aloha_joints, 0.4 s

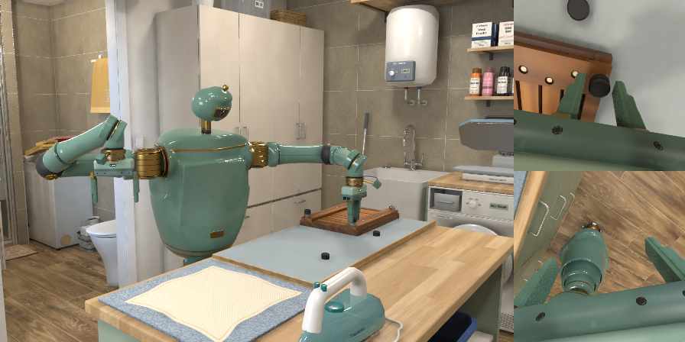R joints 99 102 -59 133 -127 147 -173, 267 -420 212, 0 0 -100, -50 -87 0, 110. L joints 98 67 -88 99 125 -110 81, 487 391 77, 0 0 -100, 24 -97 0, 36. Torso joints 288. Base. Camera 1649 -881 497, -80 58 -14, 58 81 0
[1.710, 1.172, -1.544, 1.726, 2.182, -1.915, 1.419, 0.33, 1.736, 1.779, -1.029, 2.328, -2.210, 2.560, -3.023, 1.00, 0.288, 0.000, 0.000, 0.000]

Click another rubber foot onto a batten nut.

[1.764, 1.122, -1.545, 1.712, 2.243, -1.978, 1.489, 0.33, 1.736, 1.779, -1.031, 2.326, -2.211, 2.558, -3.023, 1.00, 0.288, 0.000, 0.000, 0.000]
